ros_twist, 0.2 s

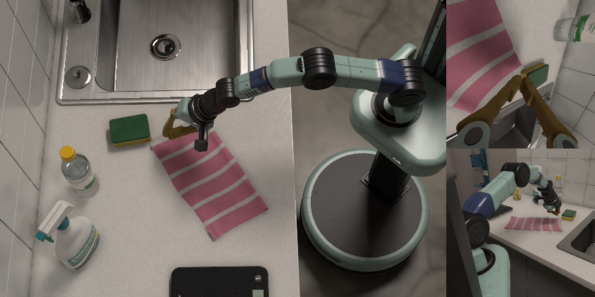R 460 -350 976, 49 -42 -77, 41 -67 62, 0. Camera 851 311 2579, -26 -31 -92, -70 71 -4

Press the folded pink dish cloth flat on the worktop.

twist: {linear: {x: -0.020, y: 0.023, z: 0.046}, angular: {x: 0.10, y: 0.11, z: -0.02}}
gripper: {position: 0.000}
